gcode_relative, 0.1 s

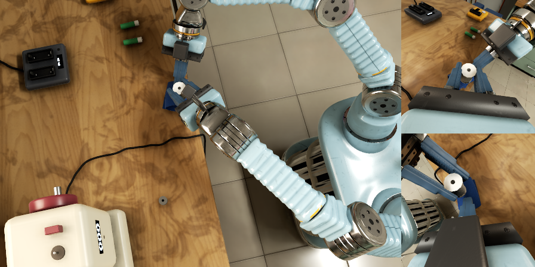R 625 -302 26, 31 60 -74, 89 -45 1, 0. L 628 -265 66, 37 -76 -53, -90 -44 1, 31. Camera 647 85 920, -5 -26 -96, -98 21 -1

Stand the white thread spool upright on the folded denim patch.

T2 G91 G1 X0.3 Y0.4 Z-3.6 A0.0 B0.0 C0.0 S27.9
